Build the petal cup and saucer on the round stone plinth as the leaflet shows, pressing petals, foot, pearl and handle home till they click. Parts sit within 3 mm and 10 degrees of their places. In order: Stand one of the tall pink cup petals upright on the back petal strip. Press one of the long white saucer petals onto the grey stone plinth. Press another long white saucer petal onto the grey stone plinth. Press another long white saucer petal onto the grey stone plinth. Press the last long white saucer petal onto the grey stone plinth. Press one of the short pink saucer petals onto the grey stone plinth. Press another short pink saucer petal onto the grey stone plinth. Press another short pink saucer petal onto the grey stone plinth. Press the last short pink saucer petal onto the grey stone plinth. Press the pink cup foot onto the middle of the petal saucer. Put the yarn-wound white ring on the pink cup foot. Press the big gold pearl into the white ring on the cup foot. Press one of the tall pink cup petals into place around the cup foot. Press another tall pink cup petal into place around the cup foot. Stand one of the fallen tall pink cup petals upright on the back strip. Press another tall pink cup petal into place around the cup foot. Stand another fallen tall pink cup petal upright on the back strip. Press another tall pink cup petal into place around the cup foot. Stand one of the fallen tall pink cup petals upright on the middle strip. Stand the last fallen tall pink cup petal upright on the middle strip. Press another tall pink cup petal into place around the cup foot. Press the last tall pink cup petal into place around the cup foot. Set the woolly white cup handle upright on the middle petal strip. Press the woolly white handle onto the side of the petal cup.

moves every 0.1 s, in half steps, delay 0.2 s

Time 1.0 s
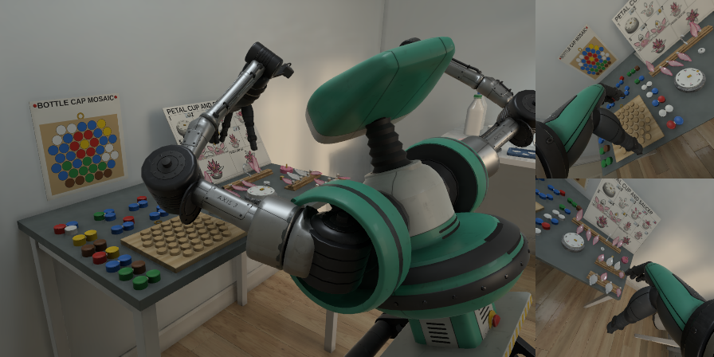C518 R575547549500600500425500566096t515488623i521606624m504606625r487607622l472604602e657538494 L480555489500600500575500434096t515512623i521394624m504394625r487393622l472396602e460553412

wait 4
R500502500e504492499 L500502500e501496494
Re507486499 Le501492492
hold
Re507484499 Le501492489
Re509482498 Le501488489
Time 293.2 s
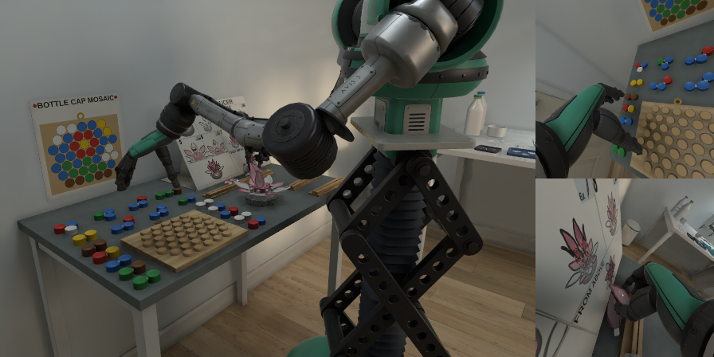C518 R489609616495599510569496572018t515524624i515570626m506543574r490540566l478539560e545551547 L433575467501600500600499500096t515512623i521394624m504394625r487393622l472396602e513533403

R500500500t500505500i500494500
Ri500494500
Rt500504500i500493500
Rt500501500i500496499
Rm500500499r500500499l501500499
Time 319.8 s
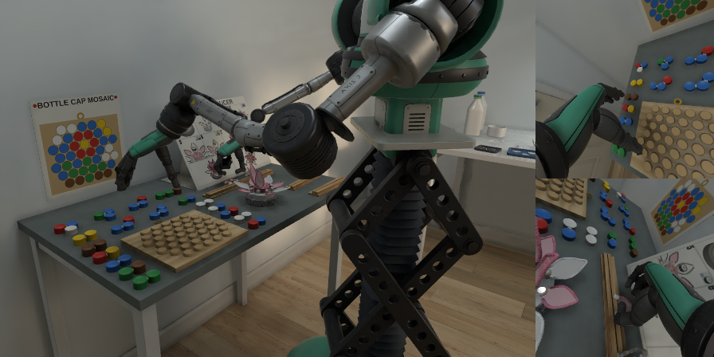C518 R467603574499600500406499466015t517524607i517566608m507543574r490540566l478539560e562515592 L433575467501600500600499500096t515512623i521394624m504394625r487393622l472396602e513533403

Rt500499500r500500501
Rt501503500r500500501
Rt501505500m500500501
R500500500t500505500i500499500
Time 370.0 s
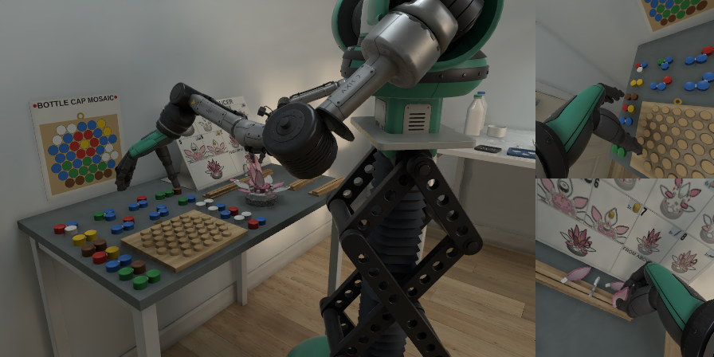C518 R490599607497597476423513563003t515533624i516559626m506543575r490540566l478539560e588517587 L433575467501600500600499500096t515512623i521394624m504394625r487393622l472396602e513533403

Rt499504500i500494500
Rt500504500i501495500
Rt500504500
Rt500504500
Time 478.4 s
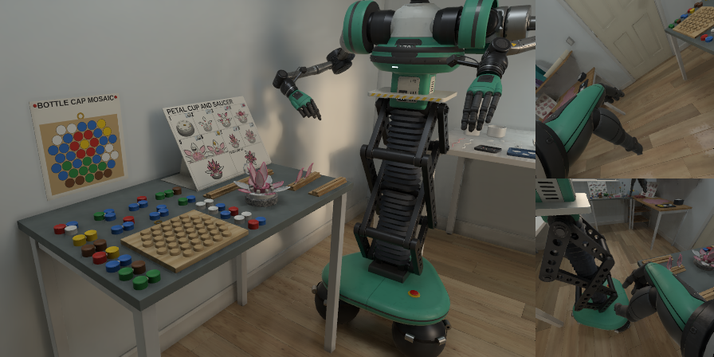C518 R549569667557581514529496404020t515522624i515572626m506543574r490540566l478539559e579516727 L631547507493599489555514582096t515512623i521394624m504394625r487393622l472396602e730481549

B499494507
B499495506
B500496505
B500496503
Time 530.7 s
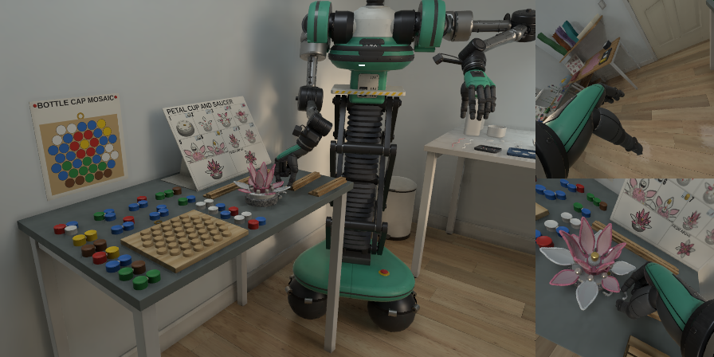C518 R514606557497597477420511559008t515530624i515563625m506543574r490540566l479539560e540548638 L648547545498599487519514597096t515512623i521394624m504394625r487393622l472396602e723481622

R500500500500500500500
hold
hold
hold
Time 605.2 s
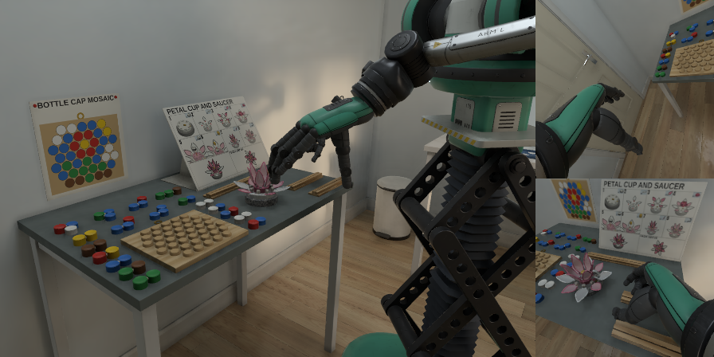C518 R530584567463582456423499564032t515514625i515579626m507543574r491540566l479539559e639506595 L518547399486599499599514508096t515512623i521394624m504394625r487393622l472396602e612481347

done
